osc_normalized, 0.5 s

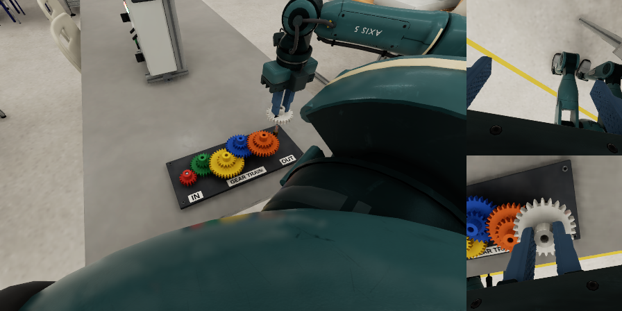R 277 -451 134, 0 0 -100, -38 -92 0, 20. L 376 347 339, 0 0 -100, 0 -100 0, 110. Base. Head -48 52. Camera 80 -56 474, 42 -46 -78, -74 -68 0

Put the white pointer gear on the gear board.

[-0.018, 0.017, -0.130, -0.005, -0.003, 0.030, 0.72, 0.000, 0.000, 0.000, 0.000, 0.000, 0.000, -1.00, 0.000, 0.000, 0.000, 0.000, 0.000]
